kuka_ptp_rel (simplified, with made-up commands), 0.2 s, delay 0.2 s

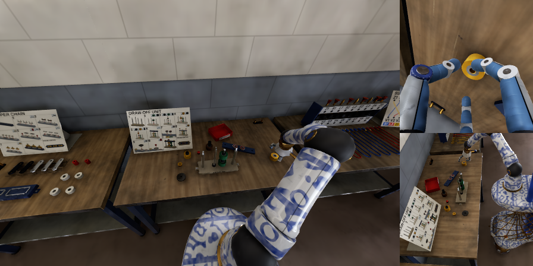R joints 53 46 19 91 -47 27 -87, 511 -416 929, 23 -34 -91, 15 94 -32, 58, tips 0 -19 147, 15 9 146, -65 37 147. Torso joints 591. Base. Camera 22 144 1621, 73 -6 -68, -8 -100 0

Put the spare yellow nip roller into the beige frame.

PTP_REL {A1 -2.25, A2 1.80, A3 -2.74, A4 -0.34, A5 -1.43, A6 -2.16, A7 2.54}
